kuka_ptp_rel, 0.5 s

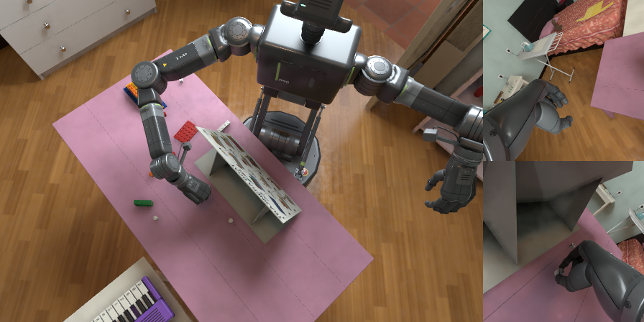R joints 76 51 -81 87 109 -59 -58, 504 -200 62, 0 0 -100, 13 99 0, 4, tips 15 32 125, 16 58 126, 7 44 66, -10 41 59, -21 41 53. L joints 94 80 -39 112 81 -108 39, 391 429 408, 0 -1 -100, -97 -25 0, 26, tips 15 -26 124, 21 -67 126, 4 -67 125, -12 -68 122, -28 -70 109. Torso joints 221. Base. Camera 776 15 1223, -35 -10 -93, -33 94 3

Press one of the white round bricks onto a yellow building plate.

R: PTP_REL {A1 1.61, A2 -1.03, A3 1.35, A4 -3.74, A5 1.48, A6 -3.35, A7 -1.75}
R: GRIP(0.0)
R: SET_middle({middle_x 0.1, middle_y 1.1, middle_z -0.4})
R: SET_ring({ring_x -0.9, ring_y 0.7, ring_z -0.6})
